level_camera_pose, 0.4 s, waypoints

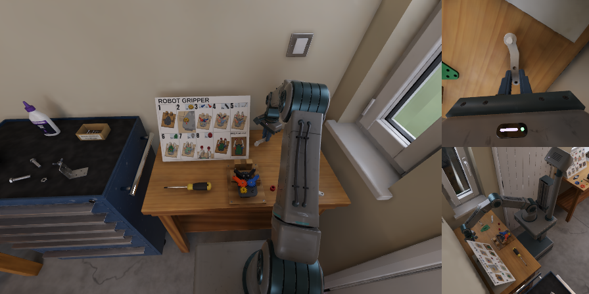R 237 645 671, 0 100 0, -55 0 83, 14. Base. Camera 682, 0 73 68, 100 0 0
R559661418500600500445500583014 B500500500

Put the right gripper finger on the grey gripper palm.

R556642399500600501491499600000
